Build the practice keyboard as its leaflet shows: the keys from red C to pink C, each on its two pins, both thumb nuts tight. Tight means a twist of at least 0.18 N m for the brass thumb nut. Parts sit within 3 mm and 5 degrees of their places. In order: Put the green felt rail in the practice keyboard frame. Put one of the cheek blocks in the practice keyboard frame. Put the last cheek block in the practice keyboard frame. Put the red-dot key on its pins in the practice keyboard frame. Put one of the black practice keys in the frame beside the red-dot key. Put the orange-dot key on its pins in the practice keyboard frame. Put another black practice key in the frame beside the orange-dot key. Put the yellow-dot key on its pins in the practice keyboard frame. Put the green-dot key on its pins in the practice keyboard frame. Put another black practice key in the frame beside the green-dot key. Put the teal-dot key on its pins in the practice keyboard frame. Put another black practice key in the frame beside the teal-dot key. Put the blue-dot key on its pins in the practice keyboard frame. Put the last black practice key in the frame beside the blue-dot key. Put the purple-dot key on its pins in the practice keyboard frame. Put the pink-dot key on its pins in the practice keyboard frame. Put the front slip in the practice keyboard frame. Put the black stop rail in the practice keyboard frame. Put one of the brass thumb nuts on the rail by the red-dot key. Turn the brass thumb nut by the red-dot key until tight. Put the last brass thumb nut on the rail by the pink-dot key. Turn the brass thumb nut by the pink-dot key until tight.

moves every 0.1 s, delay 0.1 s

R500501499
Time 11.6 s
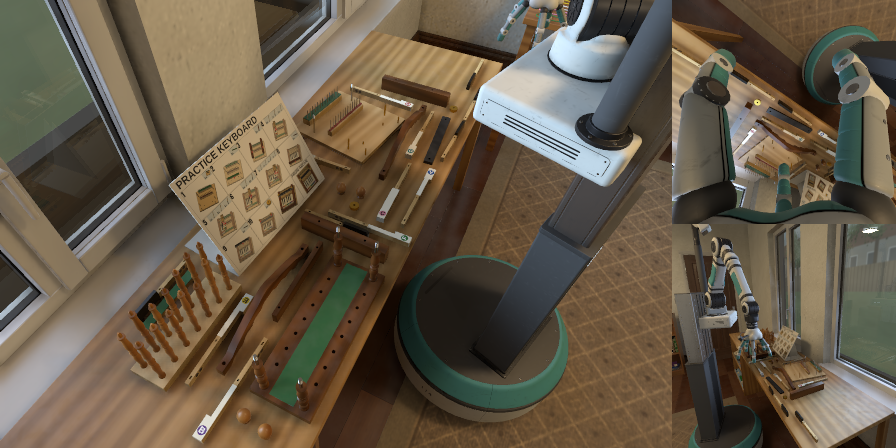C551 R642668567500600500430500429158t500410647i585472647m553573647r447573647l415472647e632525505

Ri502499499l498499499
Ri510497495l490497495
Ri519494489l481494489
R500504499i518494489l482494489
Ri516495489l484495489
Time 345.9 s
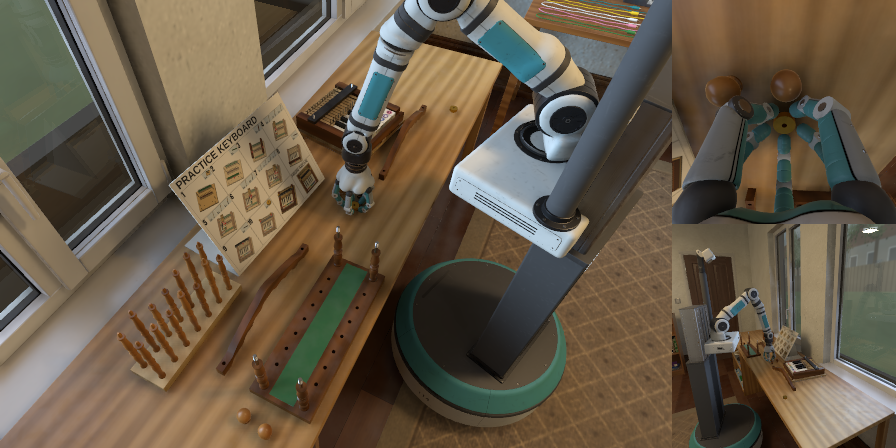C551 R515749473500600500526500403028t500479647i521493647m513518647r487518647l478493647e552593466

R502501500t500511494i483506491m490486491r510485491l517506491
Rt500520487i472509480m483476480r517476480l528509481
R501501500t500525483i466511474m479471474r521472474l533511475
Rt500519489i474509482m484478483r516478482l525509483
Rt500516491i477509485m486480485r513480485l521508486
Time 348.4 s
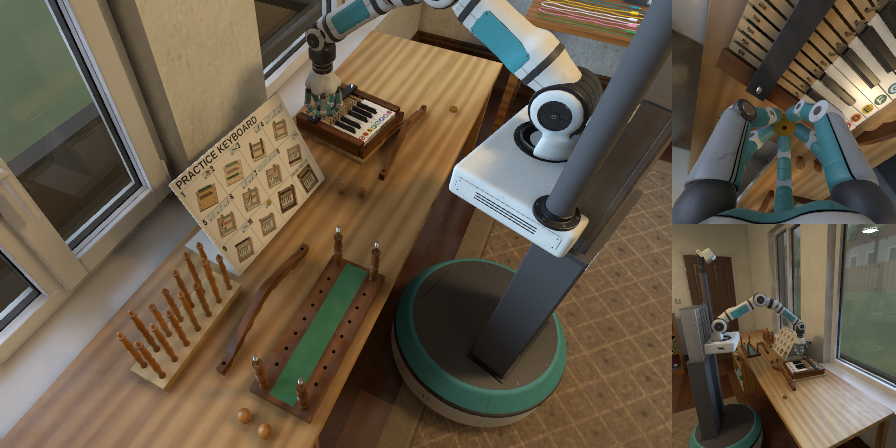C551 R488723549501600499561499421021t500482645i517494645m511515645r489515645l483494645e557606499

R484508515501499501500t500521487i471512478m483474479r517473478l528512480
R492508507t500518489i474511481m486476482r515476481l524511483
Rt500516491i478510484m488479485r513479484l521510486
hold
hold
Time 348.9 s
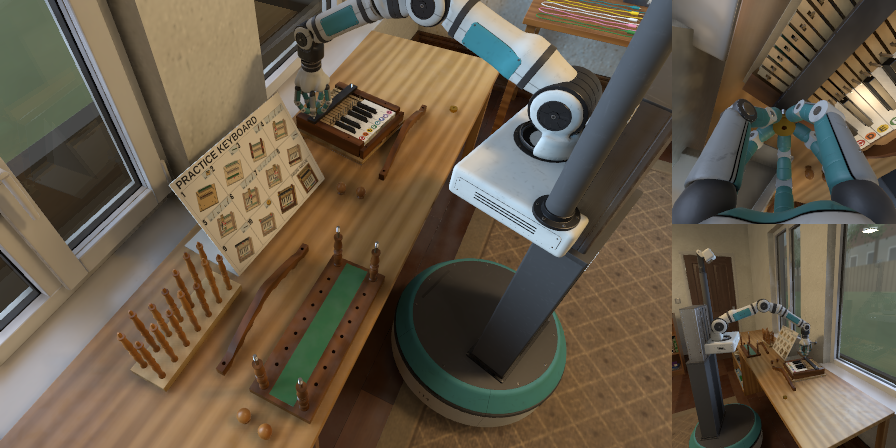C551 R483725553500600500562500422021t500482645i517494645m511515645r489515645l483494645e555614501

hold
R501502501
R501504501
R502505501501499500500
R502505501
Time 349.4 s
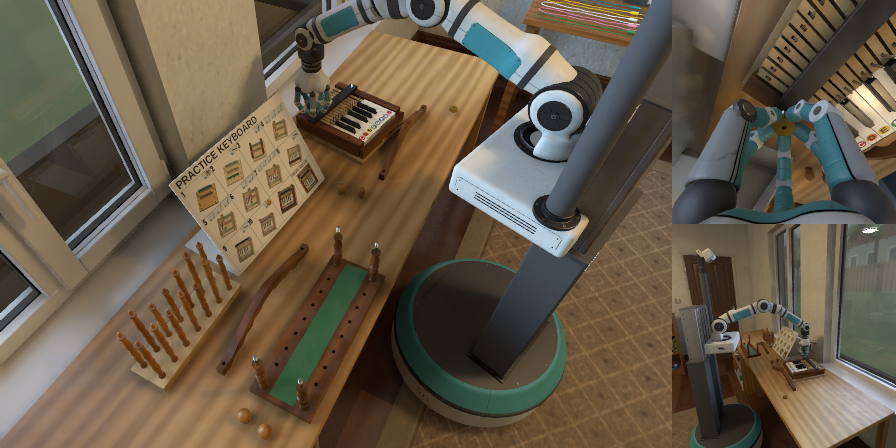C551 R483726554500600500562500422021t500482645i517494645m511515645r489515645l483494645e555614501

R501505500
R501505500
R502506500r512478484
R502506500
R502505500
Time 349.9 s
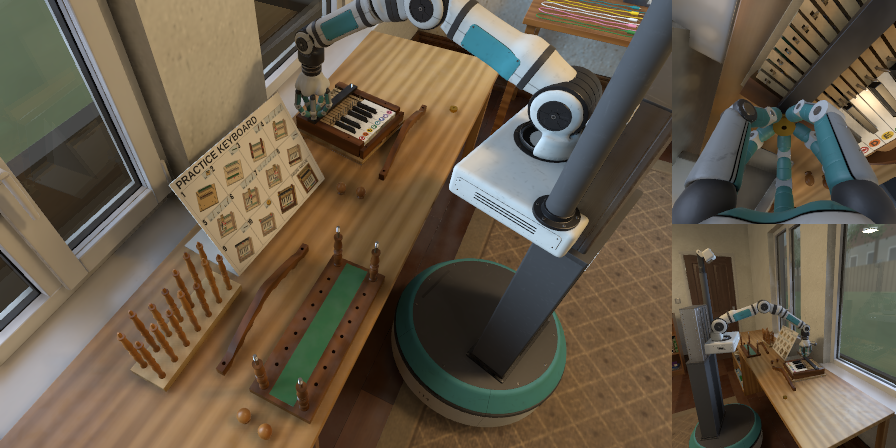C551 R483729554500600501563501422021t500482645i517494645m511515645r489515645l483493645e554616501

Rt500519488i474512481m486476482r515476481l525512482
R502500500t500521486i471513478m484474479r517473478l528513479
hold
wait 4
R502500500500515500500t500523485i469513475m482471475r519471474l531514475
R502500500499531500500
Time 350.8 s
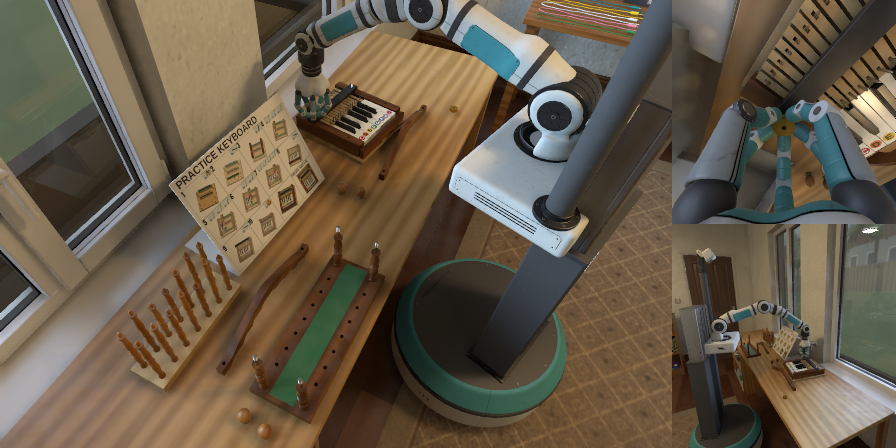C551 R483729554500600501561500421021t500482645i517494645m511515645r489515645l483494645e554616501

R503500500499543500500
R503500500500550500500i469514475r518470474l531513475
R502500500500553500500
R502500500500554500500
R502500500500554500500
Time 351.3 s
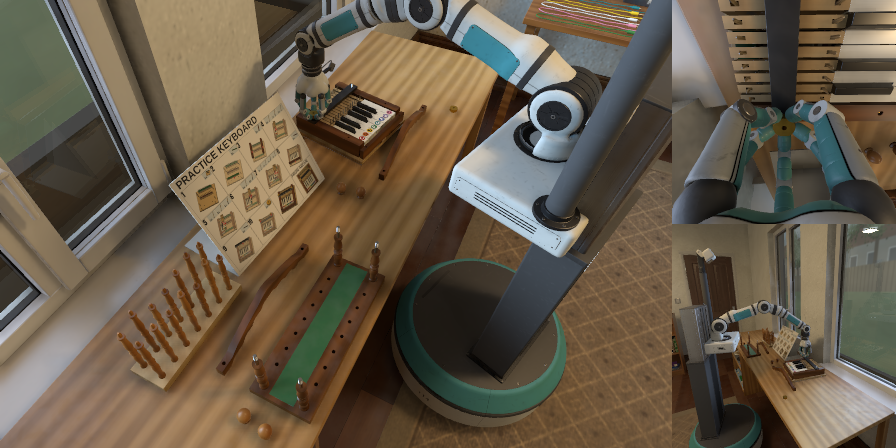C551 R483729554500600500480500402021t500482645i517493645m511515645r489515645l483494645e554616501

R502500500500554500500
R502500500500554500500
R502500500499554500500
R502500500499554500500
R502500500500554499500
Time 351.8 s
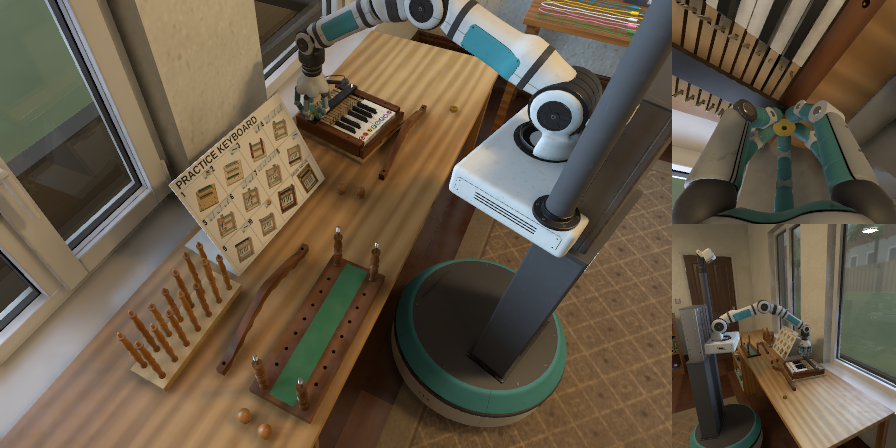C551 R483729554500600499406499465021t500482645i517494645m511515645r490516645l483494645e554616501

R502500500500553499500
R502500500500553500500
R502500500500554500500
R502500500500554500500
R502500500500553500500
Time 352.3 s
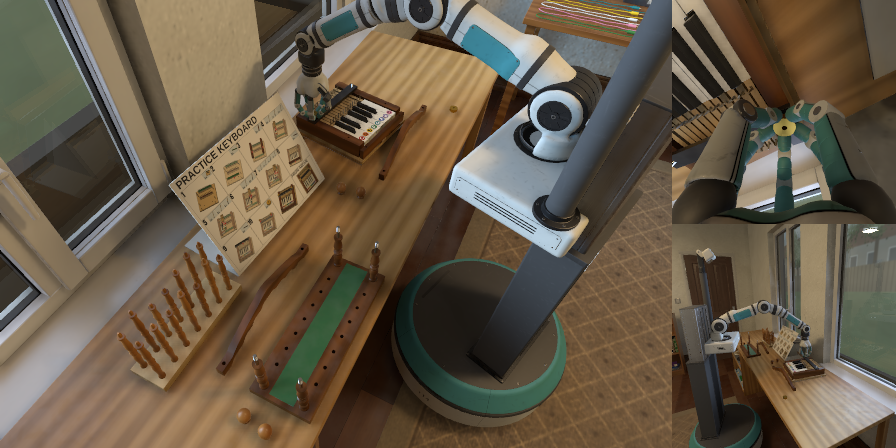C551 R483729554500600499420500560021t500483645i517494645m511515645r490516645l483494645e554616501

R502500500500553500500
R502500501500554500500
R502500501500554500500i469515475r517469474
R502500501500554500500
R502500501500553500500
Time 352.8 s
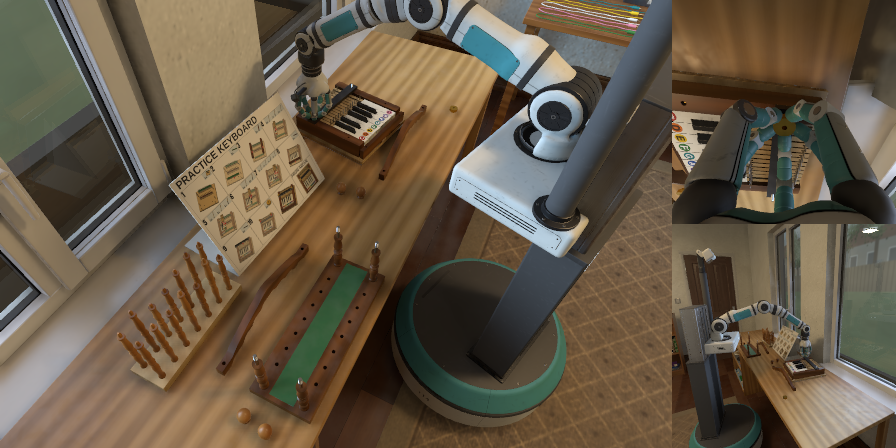C551 R483729554500600500497500600021t500482645i517493645m511515645r490515645l483494645e554616501

R502500500500553500500
R503500500500554500500
R503500500500554500500
R503500500500554500500
R503500500500553500500
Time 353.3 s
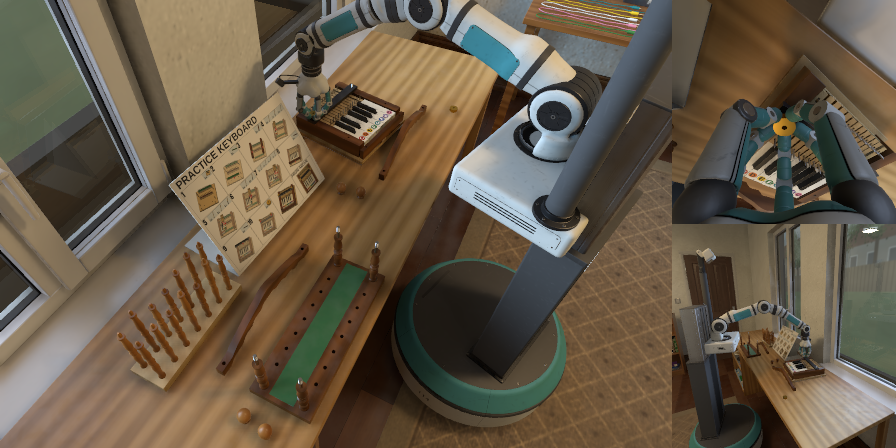C551 R483730554500600500583500556020t500482645i517493645m511515645r490515645l483494645e554616501

R503500500500553500500t500522486i470514476m482472477r517472476l529513477
R503500500500549500500t500511494i485508490m491485491r508485490l515507491
R503500500500542500500t500500499i499500500m500499500r500499500l501500500
R503500500500519500500t500499500i501500500m500501500r500501500l499500500
R502500500500490500500m500501500
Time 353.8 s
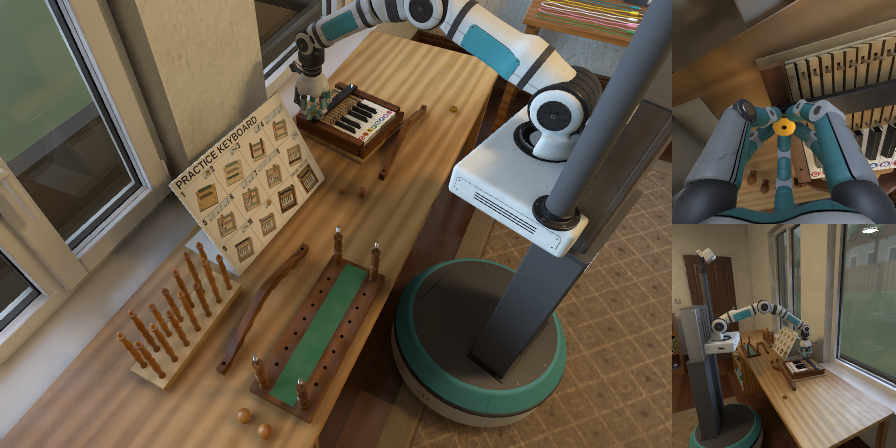C551 R483729554499600500594501465023t500480645i518492646m512516645r489516646l481493646e554616501

R502501500500467500500t500501499i500501499m500501499r500500499l500501499
R502501500500454500500t500500499i501500499m501501499r499501499l500501499
R502501500500448500500t500499499i502500500m502501500r499502500l499501499
R502500500500447500500i502500500m502501500r499502500
R502500500500447500500
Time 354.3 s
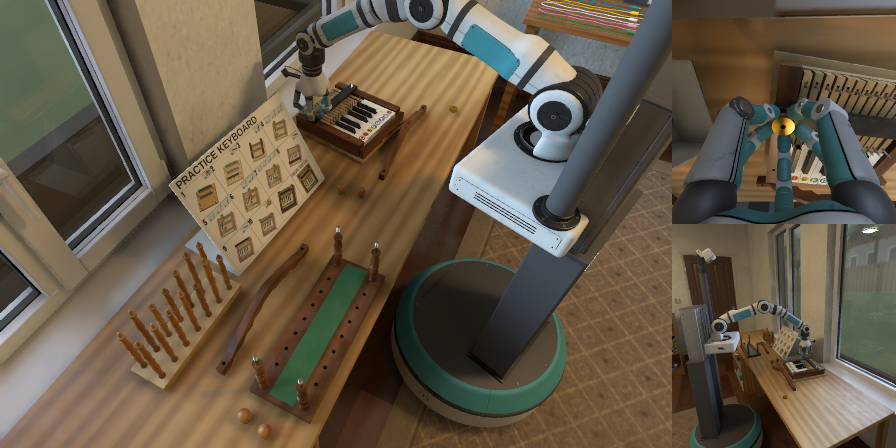C551 R483730554500600500594500535027t500478645i521493645m513517645r488518645l480493645e554616501

R501500500500448500500
R501500500500448500500i499500500
R501500500500447500500
R501500500500447501500
R501500500500447501500
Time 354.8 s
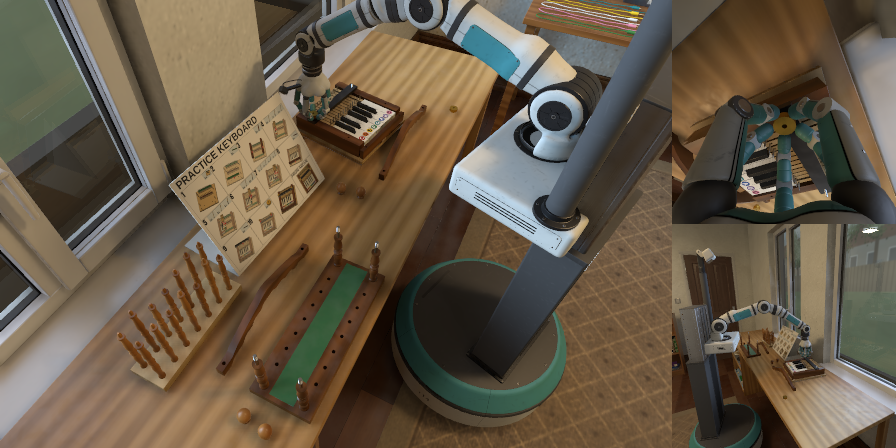C551 R483729554500600500533500594029t500478645i522493646m513518645r487518645l479493645e554616501

R501500500500448500500t500501500
R501500500500448500500
R501501500500447500500
R502500500500447500500
R502500500500448500500
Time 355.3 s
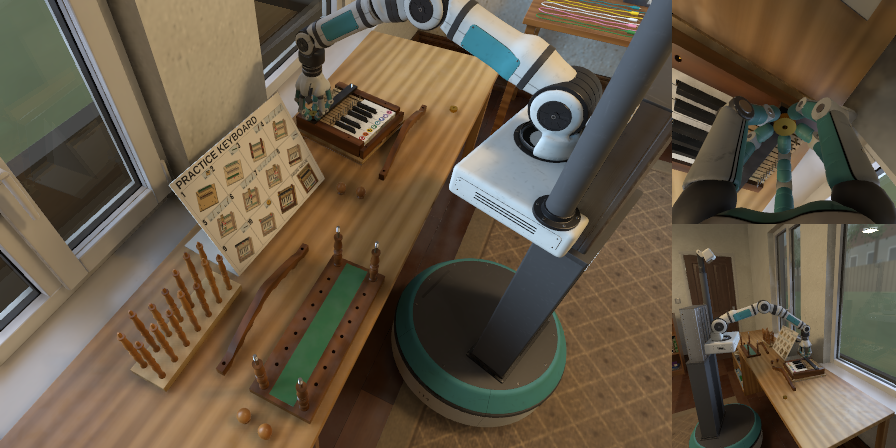C551 R483730554500600499432500573028t500479645i521493646m514518645r487518645l479493645e554616501

R501500500500448500500
R501500500500447500500
R501500499500447500500m499499500
R501500500500448501500
R501500500500448501500
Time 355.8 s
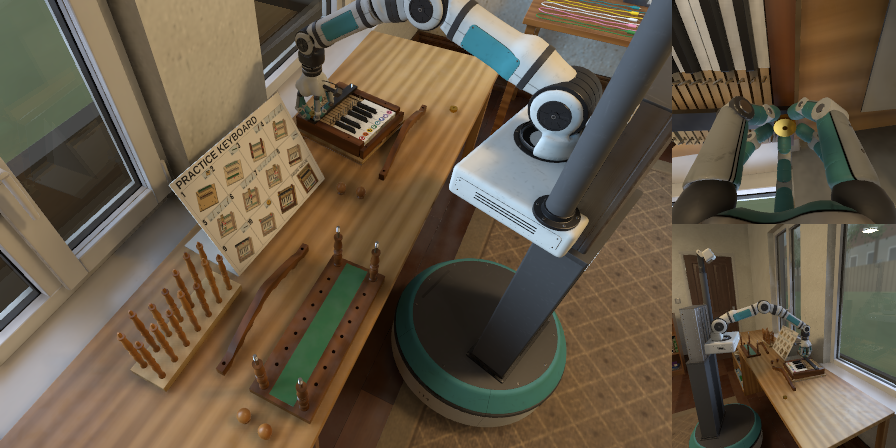C551 R483729554500600499401500484028t500479645i521493646m513518645r487519645l479493645e554616501

R502500500500447500500
R501500500500447500500
R501501500500447500500
R501501500500448501500
R501500500500448501500
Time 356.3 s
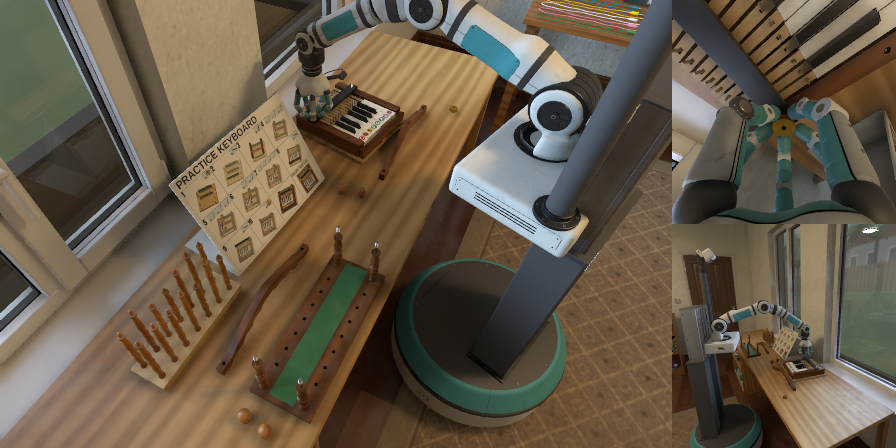C551 R483729554501600499450500413028t500479645i521493646m513518645r487519645l479493645e554616501

R501499500500447500500
R501500500500447500500
R501501500500451501500t500499502i500501501m500500502r500500502l496499502
R502500500500458501500t500497502i498501501m499499502r501498502
R502500500500469501500i497501501m498498501
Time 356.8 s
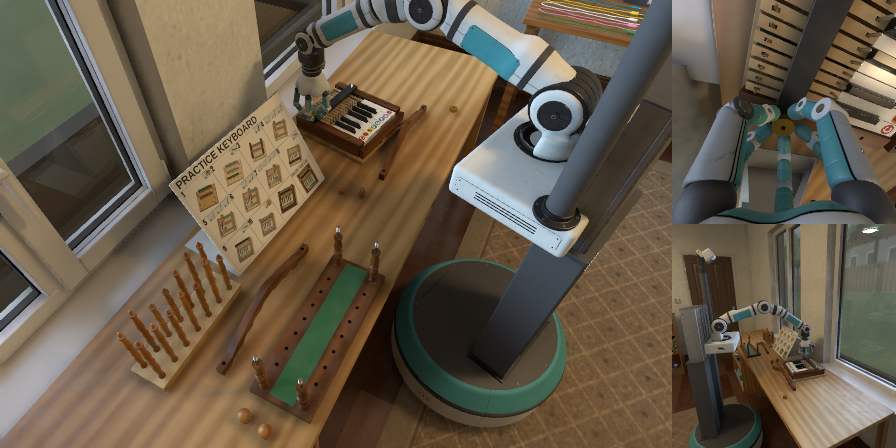C551 R483730554500600499543499410028t500478645i521493646m513518646r487519646l478493645e554617502

R501500500500485500500i496502500m497496500r503495500
R501500500500496500500t500504498i496502498m497495497r503495497l505502498
Rt500516493i482506489m489484489r512483488l520507490
Rt500524486i470510477m482475477r519474477l532511479
R501500500501505500500t500525484i468511474m480473474r521472473l531510477
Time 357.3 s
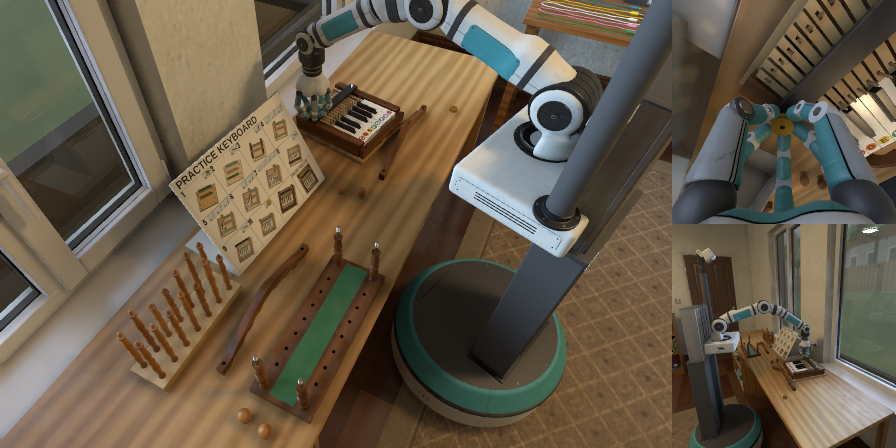C551 R483730554500600499566500425022t500479646i517495646m510514645r489516646l480494645e554616502

R501499500500518500500t500518489i476508483m485479483r515477482l523507485
R500499500500532500500t500517491i478507485m486481485r513478483l522506486
R500498501500543500500
R500498501500550500500t500520488i474510480m482478480r515474479l527506482
R500499501500553500500t500523485i471511476m480475476r517471475l530507478
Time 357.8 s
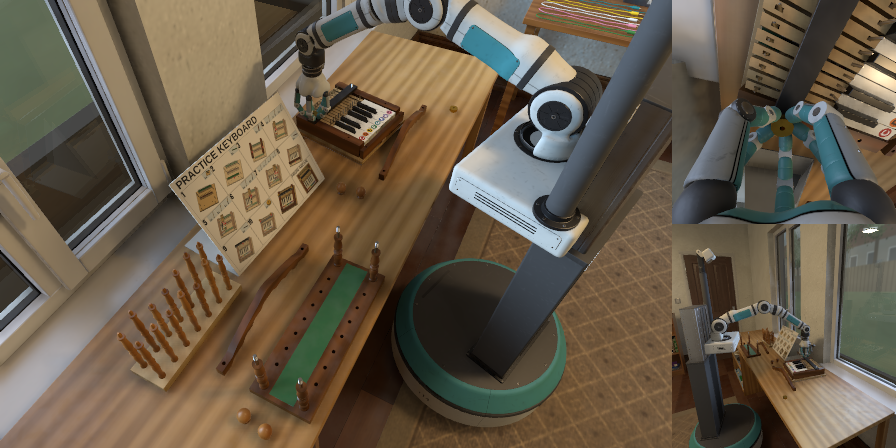C551 R483730554500600500520499402020t500481645i516494645m511513645r491516645l480495645e554617501

R500499502500553500500t500524484i469511475m479474474r517469473l532507477
R500498502500552500500
R500498502501553500500
R500498502501553500500i469511475m479474474
R501498503500553500500
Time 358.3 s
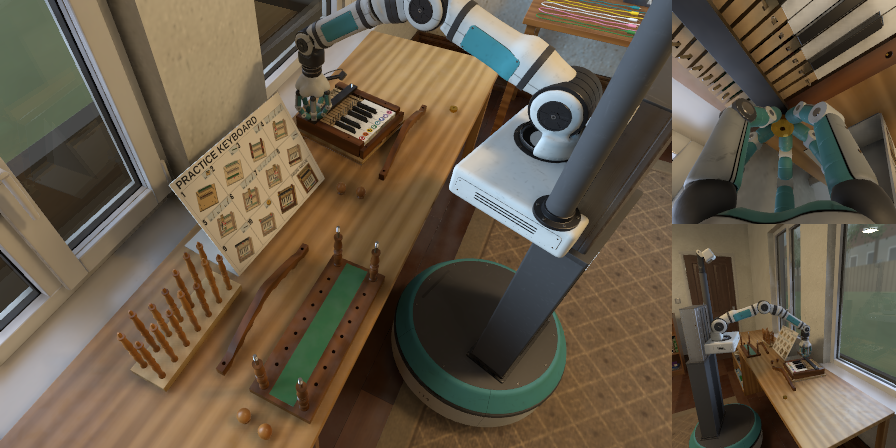C551 R483730553501600500430500429020t500481645i516495645m510513645r491516645l481495644e554616501

R501498503500553500500
R501498503500553500500
R501498503500553500500
R502498503500553500500
R502498503501553500500
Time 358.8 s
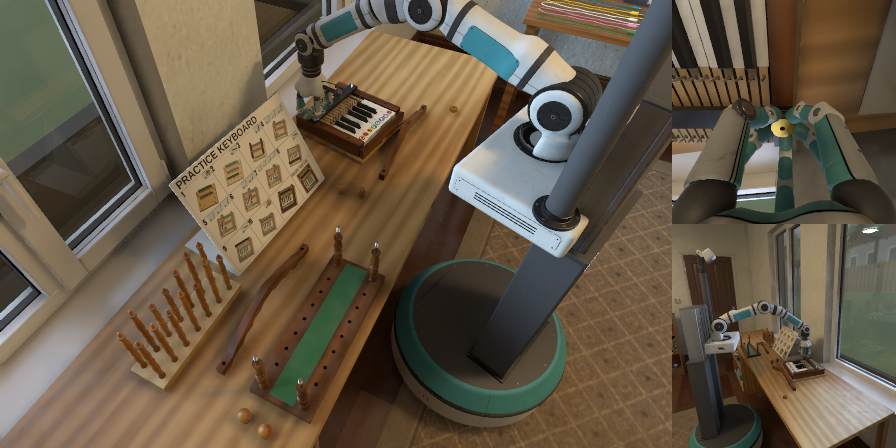C551 R483730553500600499402500519020t500481645i516495645m510513645r491516645l481495644e554617501

R502498503501553500500i469512475m478475474r516468473l532507477
R503498502500553500500
R503499502500553500500
R503499502500553500500
R503498502500553500500
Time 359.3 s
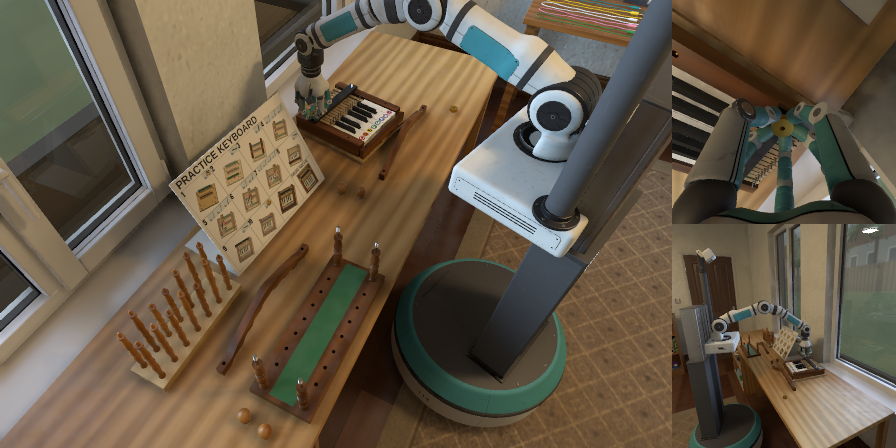C551 R482730554500600500461500592020t500481645i516496645m509514645r490515645l481493644e554617501

R503498501500553500500i469509476l531511477
R503498501500553500500i469505476m484472475r521472473l529516476
R503498500500553500500i469503477l528519476
R503498500500553500500t500524484i469502478m487470476r524474474l528520477
R503498500500553500500
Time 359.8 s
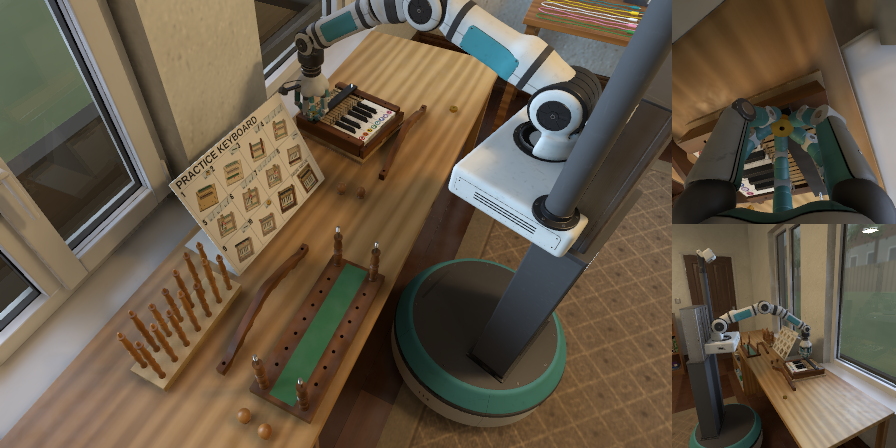C551 R483730554500600500547500588020t500481645i516500644m505515644r486513645l482490644e554617502

R502498500500553500500i469502477r523473473l528519476
R502499500500553500500
R502499500500553500500i468503475m484471474
R501498500500551500500t500519488i475505483m486477482r516477481l523512483
R501498500500544500500t500507496i490502495m494492495r505491495l509504495
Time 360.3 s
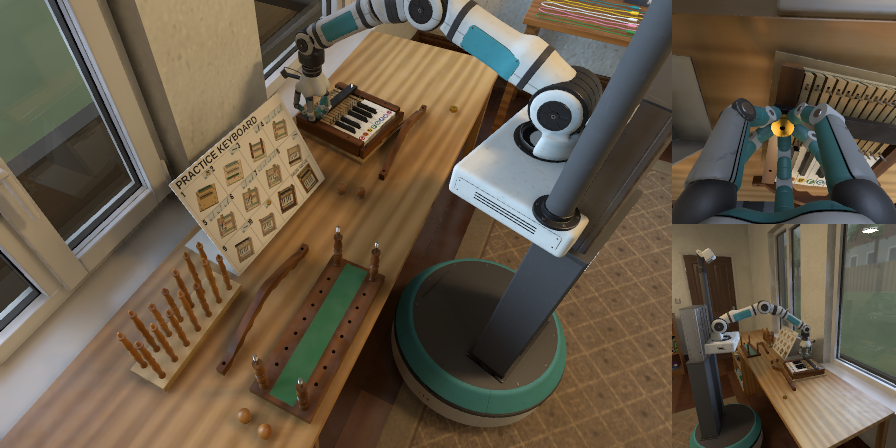C551 R483730554500600500600500500020t500481645i517497645m509514645r490515645l481494644e554617502

R501499500500533500500t500499500i500501500m499500500r499500500l500499500
R501499500500506500500m499500500
R501499500500478500500t500499500i500500499m500500499l499500500
R501500500500459501500i500499499m500500499r500500499
R501500500500450501500t500498499i501499499m501500499r500501499l498500499
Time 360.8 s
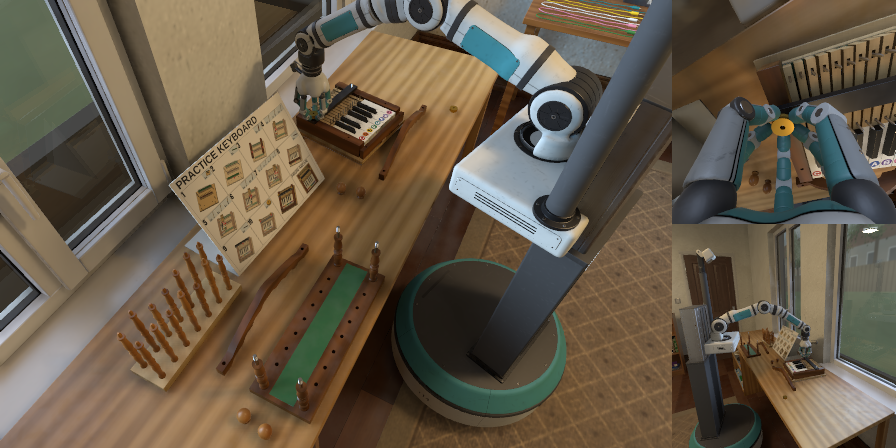C551 R483730554500600500598500479025t500479646i519498646m509517646r488517646l479492645e554617501

R501500500500447500500i501499499m501500499
R501500500500446500500t500499500i501499500m501500499r500501499
R502501500500446500500i500499500
R502500500500446500500t500501500l501501500
R501500500500446500500t500501500l502501500
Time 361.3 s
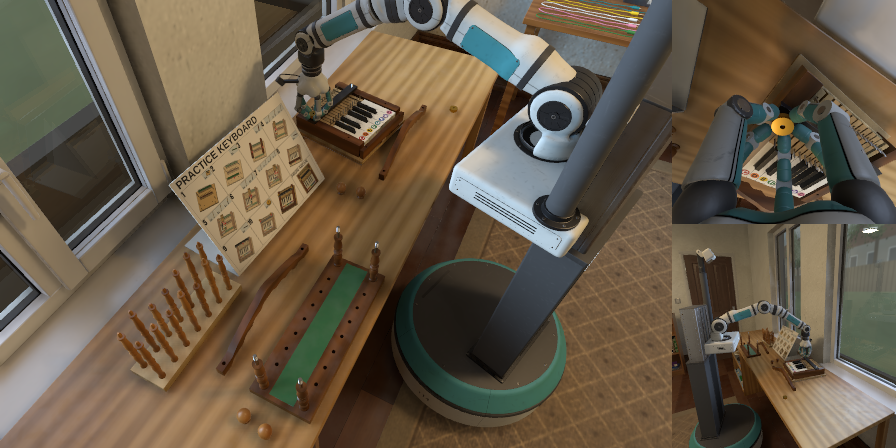C551 R483730554500600500572500569027t500477645i520497645m510517645r487518645l478492644e554617502

R501500500500446501500
R502501500500447500500i499500500
R502500500500447500500t500501500r500500501
R501501499500446500500
R501500500500446500500
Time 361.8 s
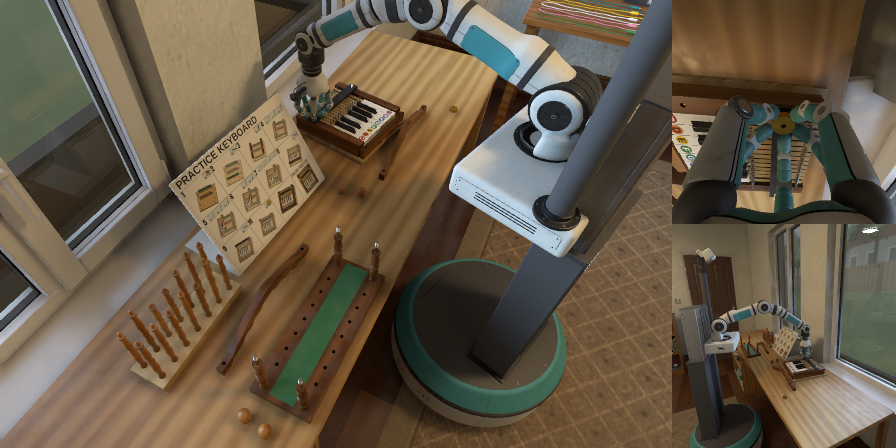C551 R483730554500600500471500596027t500477645i521497646m511517645r487518645l479493644e554616501

R502500500500446500500
R502500500500446500500i498500499
R502500500500447500500m500499500
R501500500500447500500i497499499
R501500500500446500500
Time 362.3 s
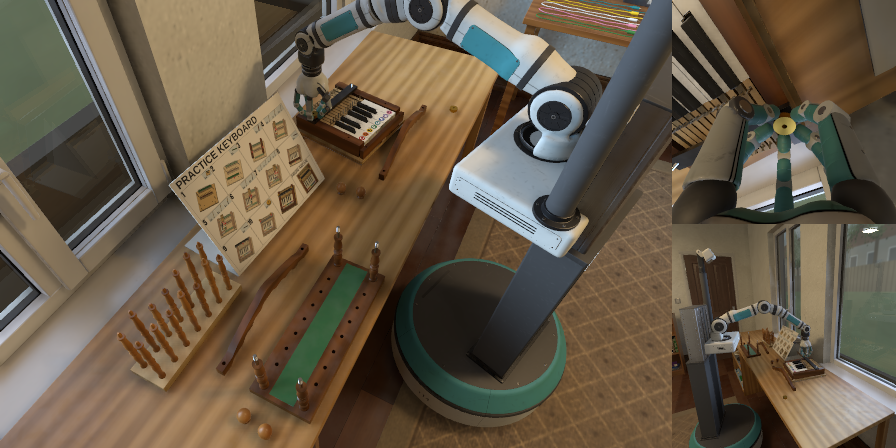C551 R483730554500600500404500527027t500478645i521497646m511518645r487518646l479493644e554616501

R502500500500446500500i496499499
R502500501500446500500m499498500
R501500501500446501500
R501501501500447501500m499497500
R501500501500447500500
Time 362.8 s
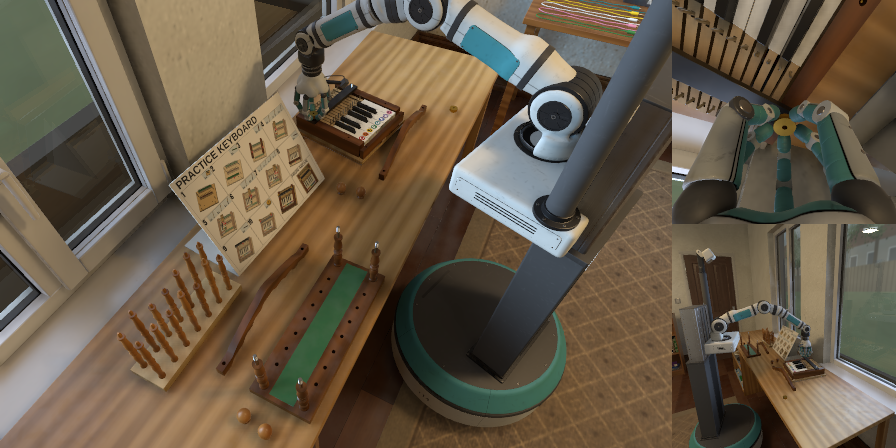C551 R483730554500600499426500433028t500478645i520496646m511519646r487518646l479493644e554617502

R501500500500446500500m499496499
R501500500500446501500m499496498
R501500500500446501500
R501500500501446501500t500498501i499497500m502497499r499501500l495499502
R501500500501451500500t500501501i501497501m502499500r501498500l499500502
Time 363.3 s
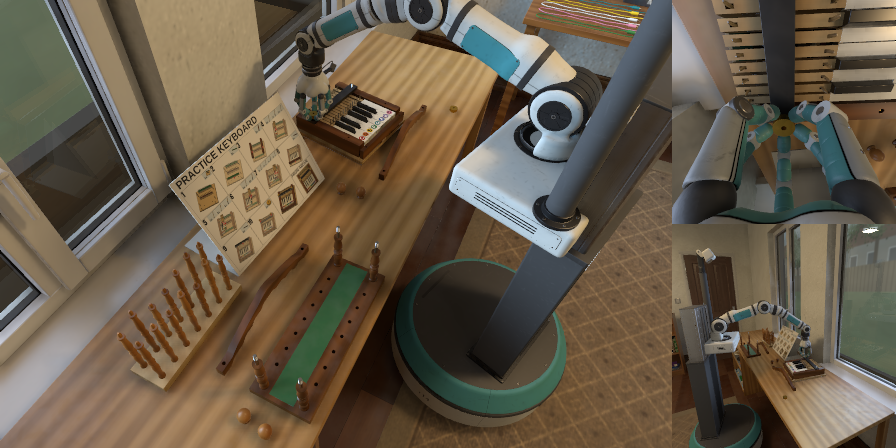C551 R483730554500600499506499400027t500478645i519496645m510518646r487518646l479493644e554617502

R501500500500459500500t500503501m502500501r502497501l503502502
R501501500500473500500i502499501l503501501
R501500500500488501500t500504500r499502500l504502500
R501500500t500501500i499500500m500499500r502498499l501501500
R502500500500500500500t500511494i485505492m490486491r511485490l516505491
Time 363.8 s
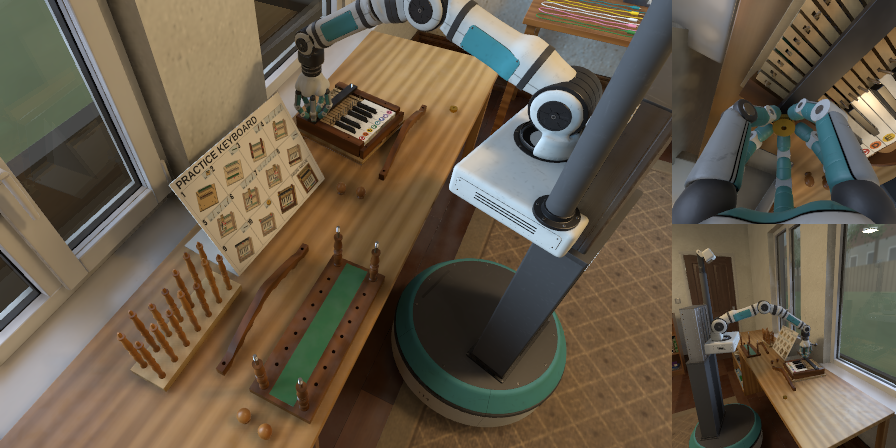C551 R483730554500600500564500423026t500480647i521493646m513518647r487518647l480493647e554616502

Rt500518489i474508484m484477483r518476483l526508483
R501500500t500519488i476508484m484478483r517477482l526509482
R501500500500509500500
R502500500500524500500
R502500500500538500500l524509484
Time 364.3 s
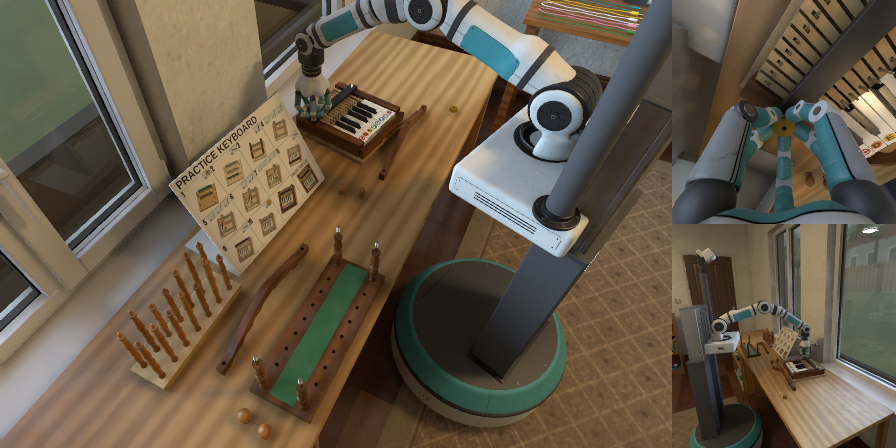C551 R483730554500600500556500417021t500482645i517493645m511515646r489516646l482494645e554617501

R502500500500547500500t500519488i476510483m484478482r516475481l525509482
R502500500500552500500t500522485i472511478m481474477r518471476l530511477
R502500500500554500500t500525483i469512475m479472474r520469472l533512474
R501500500500554500500
R501500500500553500500
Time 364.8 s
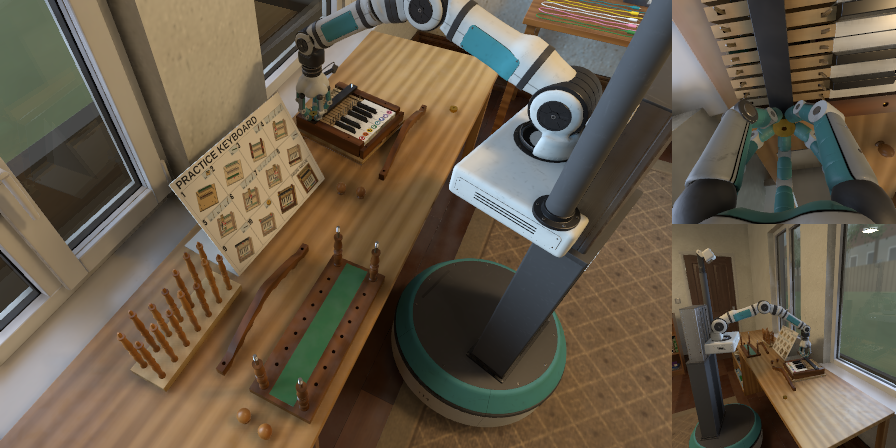C551 R483730554500600500468500405021t500483645i516494645m511515645r490516646l483494645e554617502

R501500500500553500500
R501500500500554500500
R501500500500554500500
R501500500500554500500t500524483i470513475r519468472l532511475
R501500501500554500500
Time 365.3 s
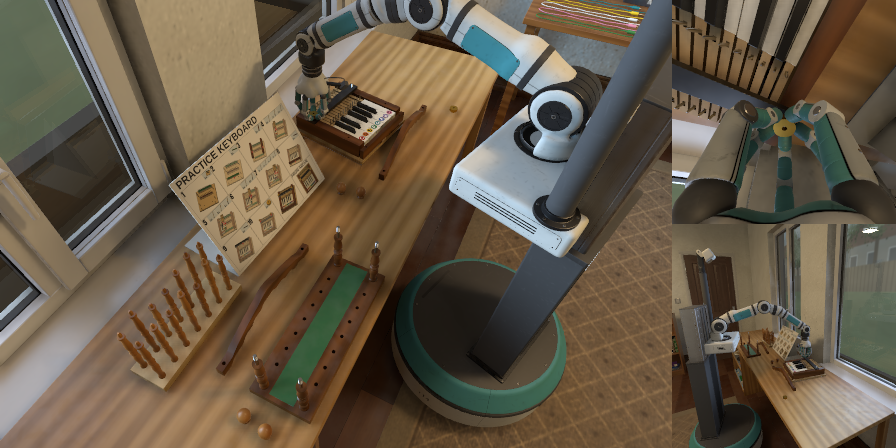C551 R483730554500600500406500466021t500483645i516493645m512515645r490516646l483494645e554616501

R501500501500554500500
R501499501500554500500
R501499501500553500500
R501499501499553500500
R501499501499554500500
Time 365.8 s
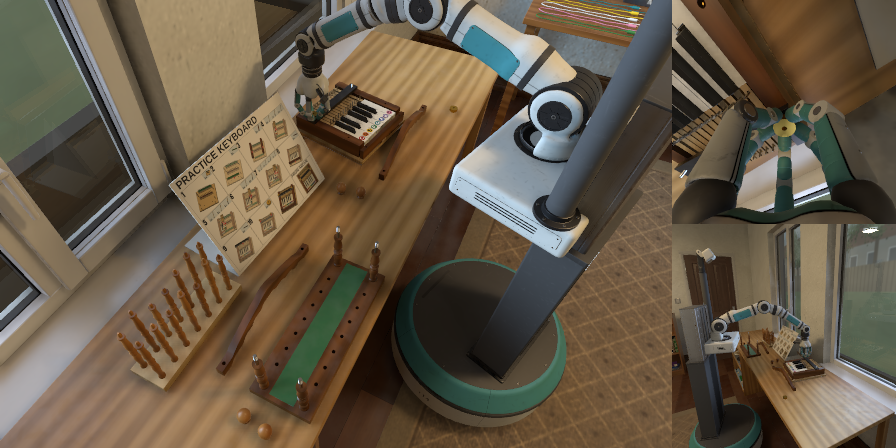C551 R483730553500600500427500568021t500483645i517494645m511515645r490516646l483494645e554617501

R501499502500554500500
R501499502500554500500i470514475r518468472l531512475
R502499502500554500500
R502499502500554500500
R502499502500554500500
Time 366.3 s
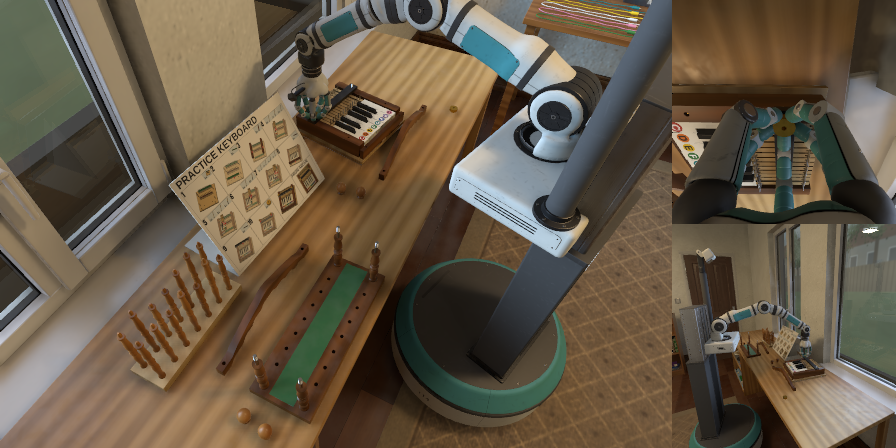C551 R483730554499600499519501598021t500483645i517494645m511515645r489515646l483493645e554617501

R502500502500554500500
R502500502500554500500m481471474l531514475
R502499501500553500500
R503499501500553500500
R503500501500554500500
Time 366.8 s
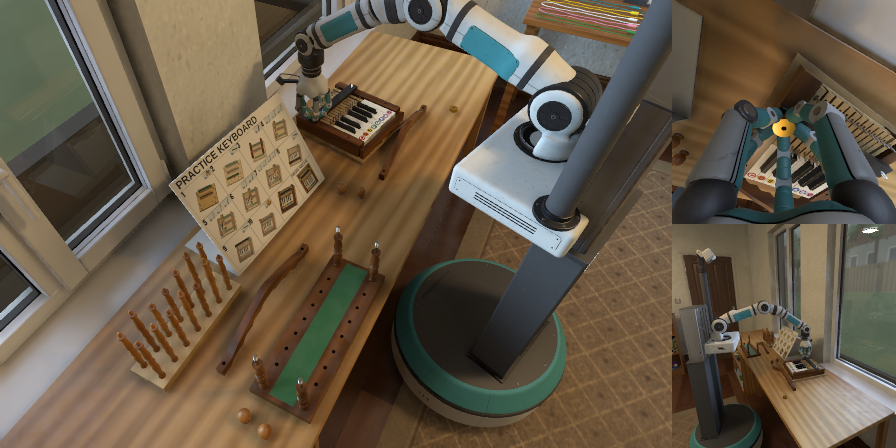C551 R483730554500600500593500537021t500483645i517494645m511515645r488515646l483493645e554617501

R503499501500552500500t500517490i479510486m487480485r513478484l522510486
R503499501500545500500t500504498i495502497m497495497r504494497l506503497
R502500500500530500500t500499500i501500500m500501500r500501500l500500499
R502500500500501500500l500500499
R502500500500474500500t500500499m500500499r500500499l500500499
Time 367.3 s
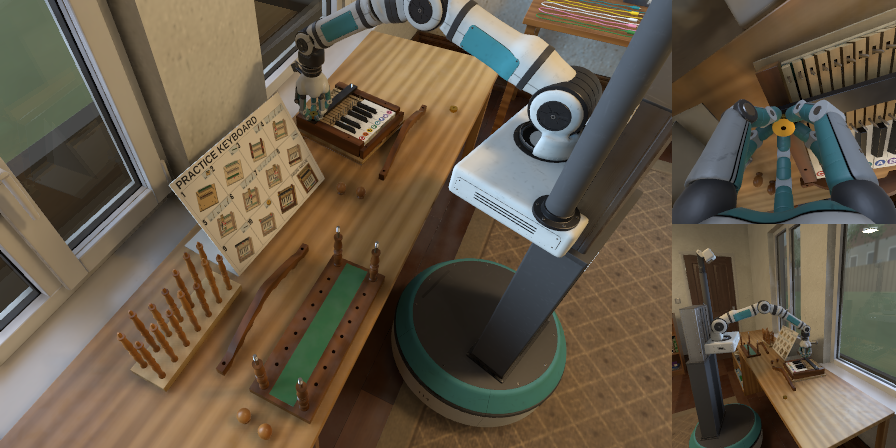C551 R483730554500600500594500465024t500480646i518493645m512517646r488517647l481492646e554617502

R502500500500457500500t500500499i500500499m500500499r500500499
R502500500500449500500t500498499i503499499m502502499r498502499l498500499
R502500500500447500500t500498499m503503500l498501499
R501501500500446501500i503499500m502502500
R501501500500446501500i501500500
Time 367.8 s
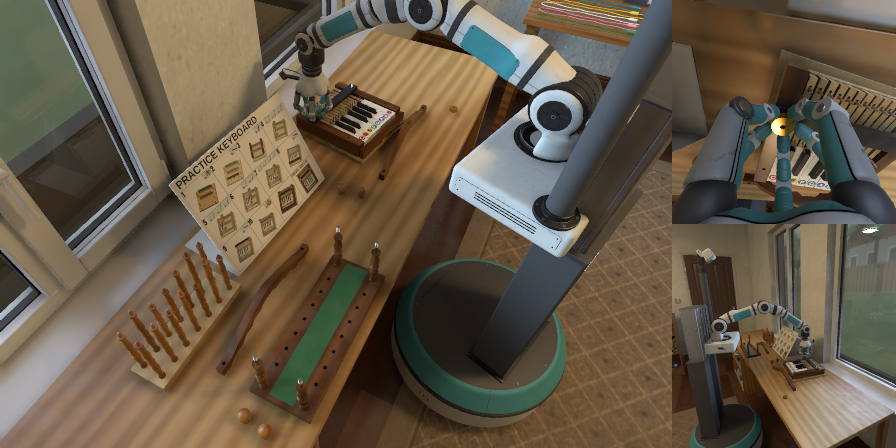C551 R483730554500600500588500547030t500477645i521493644m513519645r486518645l479492645e554617502

R502500500500447500500i499500500
R501500500500447500500
R501500500500447500500
R501500500500447501500
R501500500500446501500
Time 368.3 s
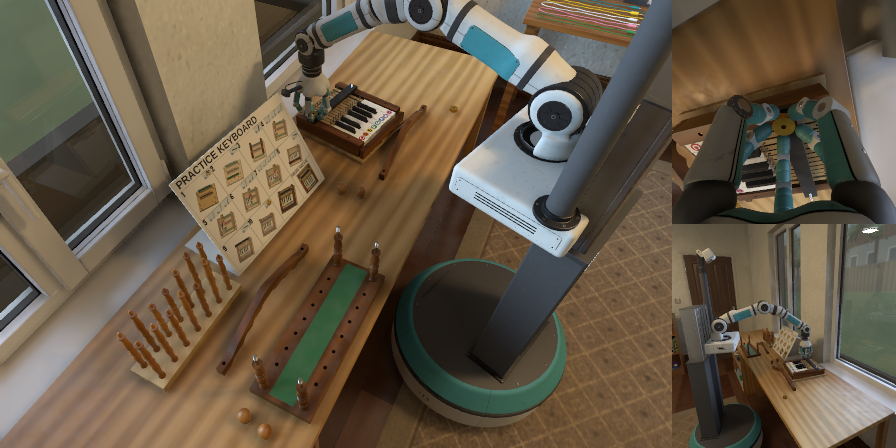C551 R483730554500600500508500600031t500477645i521493645m514519645r485519646l478492645e554617502

R501500500500446500500
R501500500500447500500
R501501500500447500500
R502500500500447500500
R502500500500447500500
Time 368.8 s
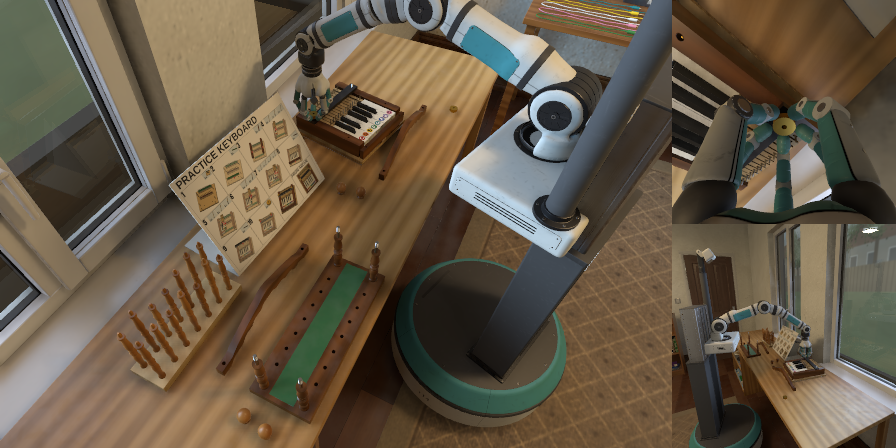C551 R483730554500600499420500561031t500477645i521493645m514519645r485519646l478492645e554617502

R501500500500447501500
R501500500500446501500
R501500500500446500500
R501500500500447500500t500500501i501500501m500500501r500501501l500500501
R501501500500447500500
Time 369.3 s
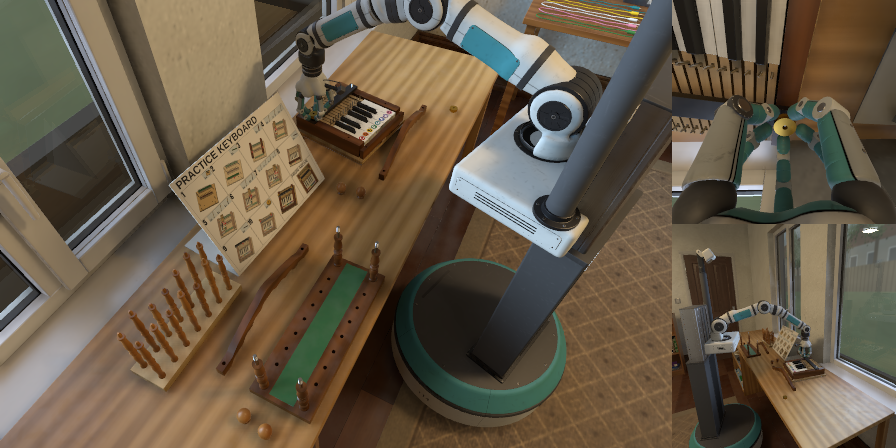C551 R483730554500600499406500466031t500477645i521493644m514519645r485519646l478492645e554617502

R501500500500447501500t500499501i502500501m501501501l499500501
R501500500500447501500t500498501i502500501r500501500l499500501
R502500500501447501500l498500501
R502500500501446500500i502500501
R501500500500446500500t500499500l499500500
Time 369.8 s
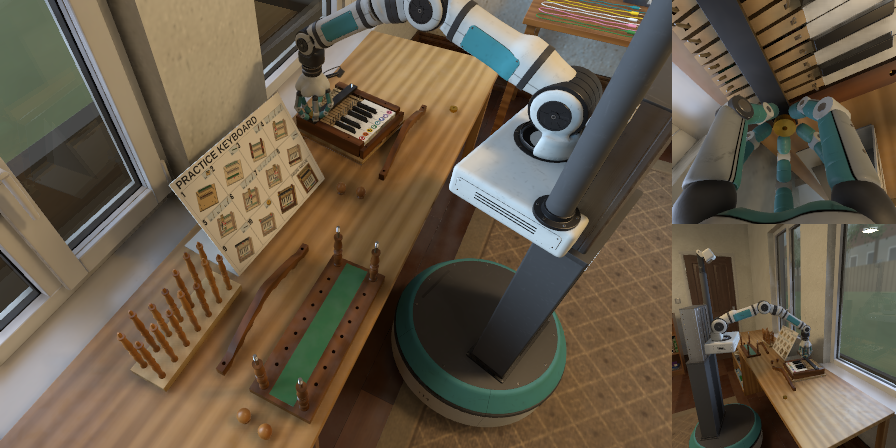C551 R483730554500600500477500403033t500475646i523492646m514520646r485520646l477492647e554617502

R501501500500447500500t500501500i500500501l501501500
R501500500500453501500t500504500i496501500m498497500r502497500l505502500
R501500500500461501500t500505500
R502500500500476500500t500505500i495502500m498496500r503497500l505502500
R502500500500491500500t500505500i495502500m498496500r503496500l505502499
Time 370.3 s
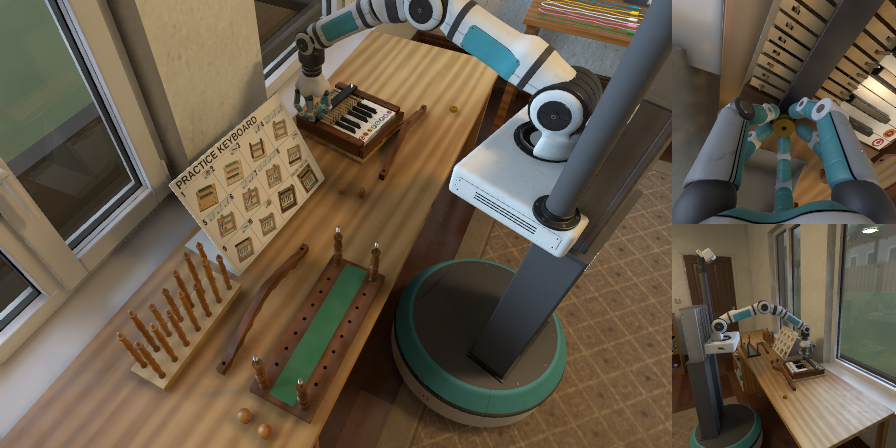C551 R483730554500600500558500419028t500479647i521493646m513518646r487518646l479493647e554617502

Rt500500501m497496500r500500501l501501499
R502500500500500500500t500503498i496501498m497497498r503496498l506502497
R502501500500501500500t500513492i483505490m490486490r511485489l519507489
R501501500500512500500t500518489i479507485m487482486r515480485l525509484
R501500500500526500500i478507485m487482486r515480485l526509483
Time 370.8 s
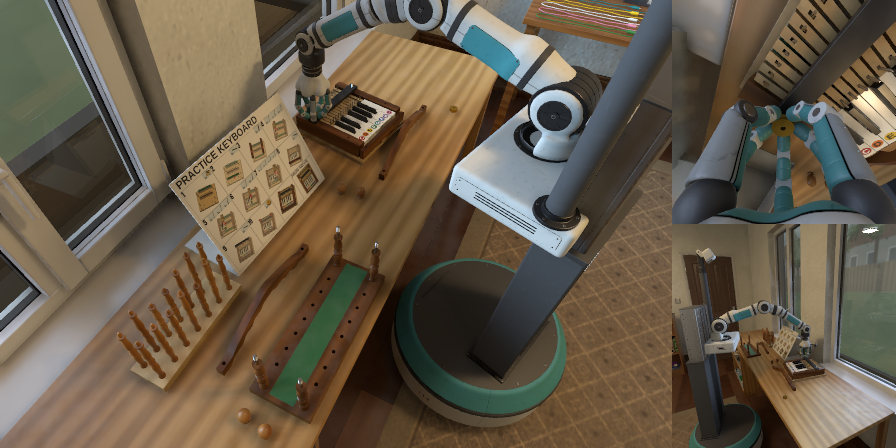C551 R483730554500600500559500419022t500481646i517495646m511515646r488516646l481494647e554617502

R501499500500539500500t500518489i477508484m485481484r515479483l528508481
R501499500500549500500t500519489i476509483m483480483r516477482l530507480
R501499500500553500500t500522486i472510479m480478479r517474478l533508476
R501499500500553500500t500524484i469511475m478476475r519471475l536508473
R501499500500553500500t500525483i468512474m477474474r520470473l537508471
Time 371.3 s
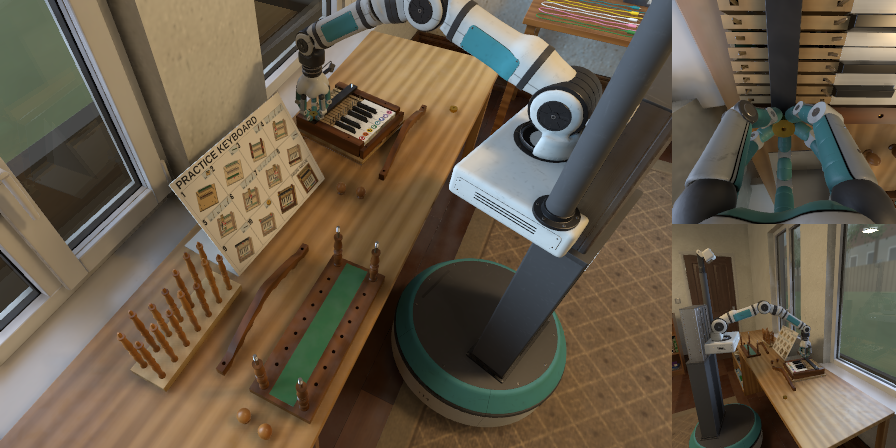C551 R483730554500600500481500402021t500483645i516494645m512514645r489517645l481495646e554617502

R500499500500553500500
R500499500500554500500m477475474
R501499500500554500500m476475474
R501499501500553500500
R501499501500553500500
